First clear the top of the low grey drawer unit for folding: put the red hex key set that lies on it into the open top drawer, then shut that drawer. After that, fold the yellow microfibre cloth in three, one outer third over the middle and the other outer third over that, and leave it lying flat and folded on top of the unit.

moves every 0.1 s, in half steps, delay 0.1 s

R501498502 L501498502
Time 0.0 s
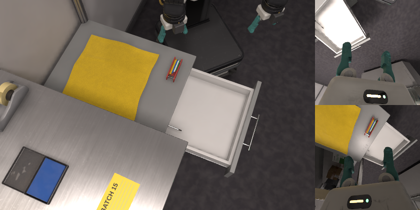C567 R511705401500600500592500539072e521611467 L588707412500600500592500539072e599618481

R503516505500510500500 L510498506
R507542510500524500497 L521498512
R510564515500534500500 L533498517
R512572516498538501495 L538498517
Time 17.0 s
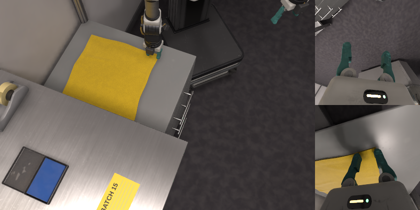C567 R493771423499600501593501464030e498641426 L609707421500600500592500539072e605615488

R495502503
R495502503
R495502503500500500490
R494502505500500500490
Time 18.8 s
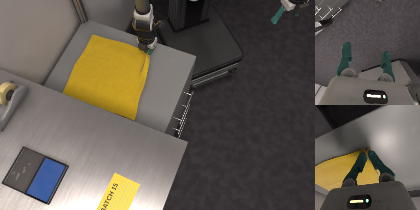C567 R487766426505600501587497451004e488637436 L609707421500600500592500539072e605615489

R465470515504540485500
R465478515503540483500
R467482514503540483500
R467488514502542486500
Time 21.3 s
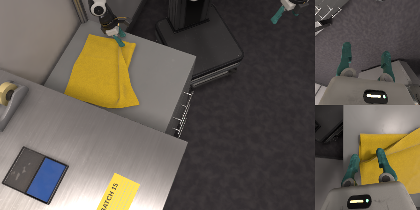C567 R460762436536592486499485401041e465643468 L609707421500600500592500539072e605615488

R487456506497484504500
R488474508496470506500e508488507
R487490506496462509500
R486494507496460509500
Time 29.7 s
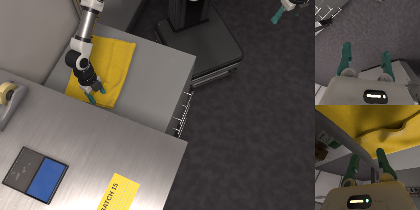C567 R439762370518595474563509577041e462676445 L609707421500600500592500539072e605615489

R492498502508544498496
R493498504508546498500
R493498504508544498500
R493498504506544499500e504490491
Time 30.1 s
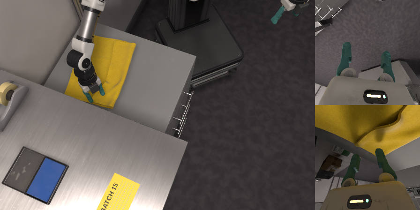C567 R437762370512596475583504556037e463673443 L609707421500600500592500539072e605615489

R493498504506542499497e505492488
R493500504508542498500e509494487
R493500504508544498500e511494486
R493498504509544500500e511494486
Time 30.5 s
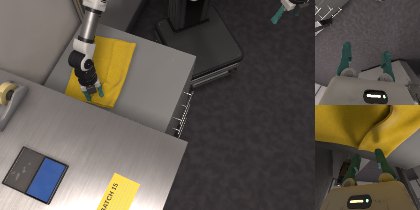C567 R436763370506597477595501531034e465671442 L609707421500600500592500539072e605615488

R493498504509544500500e512496483
R493498504508542498500
R493500504508544498496
R493498504506542499500
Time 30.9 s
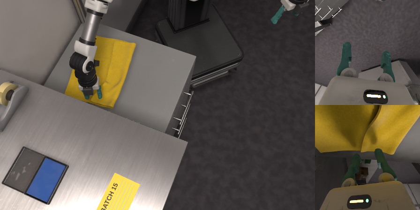C567 R434763371501598482600499502034e467670439 L609707421500600500592500539072e605615489

R493498504507544501495
R493498504508544498500
R495500503508542498500
R495508503506536499500
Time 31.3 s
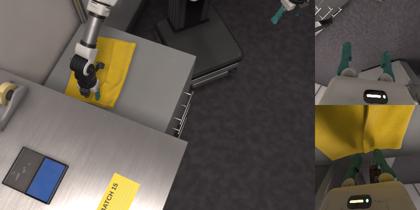C567 R433763371497599487596499473029e469670435 L609707421500600500592500539072e605615489

R497520504504528500500
R499534503
R501540502502506499490
R503530501
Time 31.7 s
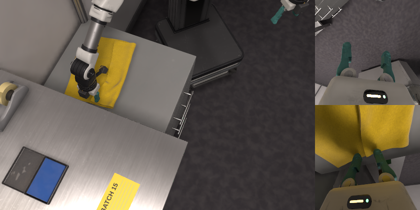C567 R432768371496599490591500458029e471674432 L609707421500600500592500539072e605615489

R507512501501500502481
R511500499
R510498497498500501495
R510498497498500501495
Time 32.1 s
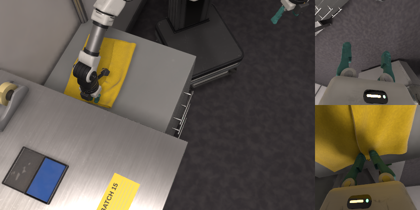C567 R433771371496600491591500458008e472677431 L609707421500600500592500539072e605615489

R508498498
R508498498500500500500
hold
hold
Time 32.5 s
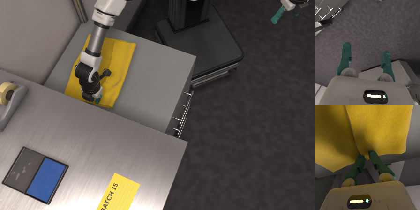C567 R435771370495599491591500458007e472676431 L609707421500600500592500539072e605615489

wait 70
R499494498
R497490495
R492490488
R490494485
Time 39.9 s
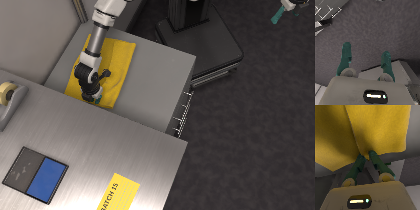C567 R434770369496599491591500458007e472676431 L609707421500600500592500539072e605615489

R491498487
R495498489500500500516
R497498495
hold
